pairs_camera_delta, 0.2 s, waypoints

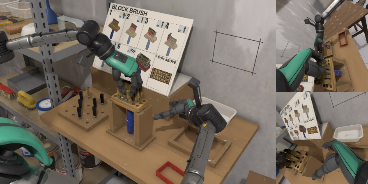R 92 63 930, -79 20 59, 52 -30 80, 96, tips 15 -12 123, 21 106 124, 4 106 125, -12 107 122, -28 104 102. L -33 -7 901, 8 73 68, -96 -13 24, 10, tips 15 -34 125, 25 -60 126, 6 -59 125, -10 -43 57, -22 -42 51. Base. Camera 692, -1 -85 -53

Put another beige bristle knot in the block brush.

R: thumb thumb_x=+0 thumb_y=+0 thumb_z=+0 index index_x=+0 index_y=+0 index_z=+0 middle middle_x=+0 middle_y=+0 middle_z=+0 ring ring_x=+0 ring_y=+0 ring_z=+0 little little_x=+0 little_y=+0 little_z=+0 | L: position x=+0 y=+0 z=+0 grip=+3 thumb thumb_x=+0 thumb_y=+1 thumb_z=+0 index index_x=+0 index_y=-1 index_z=+0 middle middle_x=+0 middle_y=-1 middle_z=+0 ring ring_x=+0 ring_y=+0 ring_z=+0 little little_x=+0 little_y=+0 little_z=+0 | base forward=+0 left=+0 turn_left=+0.0
